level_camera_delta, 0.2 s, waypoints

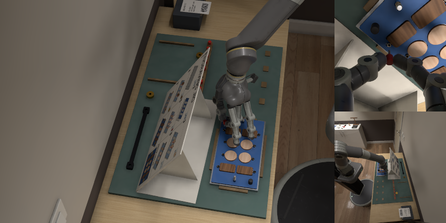R 136 1400 1071, -13 98 -15, 55 -6 -83, 8, tips 0 -17 175, 30 96 176, 0 14 178, -30 95 176. Base. Camera 1487, -3 78 62, 100 4 0

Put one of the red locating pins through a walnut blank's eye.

R501510499500500500492t500507497i500500500m500489495r500500500 B500500500
